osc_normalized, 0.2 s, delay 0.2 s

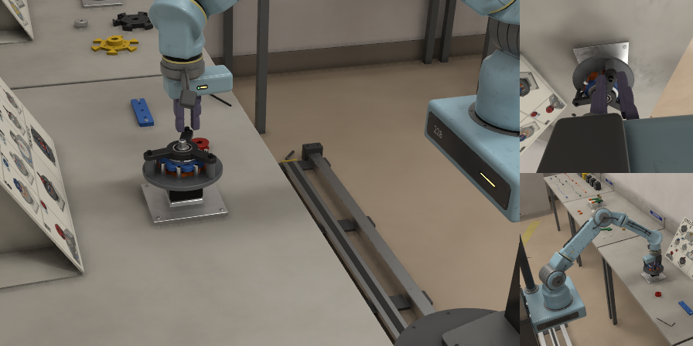R 664 -26 117, 1 -1 -100, -100 -9 -1, 14. Base. Camera 921 1213 743, -26 -83 -49, -96 29 2

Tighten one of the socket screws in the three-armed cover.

[-0.005, 0.010, -0.001, 0.000, 0.000, 0.449, 0.61, 0.000, 0.000, 0.000]
